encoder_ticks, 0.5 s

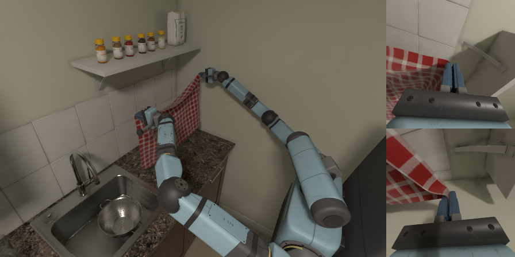R joints 94 45 -58 53 -124 38 -78, 883 -584 1460, 99 -9 -14, 14 -2 99, 2. L joints 112 9 -105 62 36 -51 -2, 877 29 1407, 99 -1 -15, 15 9 98, 2. Torso joints 351. Camera 200 655 1921, 42 -72 -54, -84 -53 6
3115,2558,1391,2646,633,2477,1163,2,3325,2146,852,2756,2459,1467,2022,2,351

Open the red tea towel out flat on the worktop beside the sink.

3086,2485,1394,2469,715,2364,1022,1,3275,2079,841,2579,2467,1557,1923,0,351
